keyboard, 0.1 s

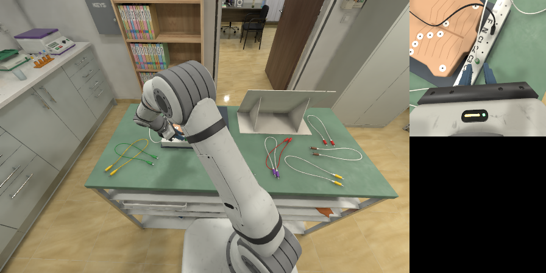R -121 591 537, 50 82 29, 48 2 -88, 26. Base. Head 0 48. Camera 690, 0 74 67, 100 0 0

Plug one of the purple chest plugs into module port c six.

> a1 r2 s1
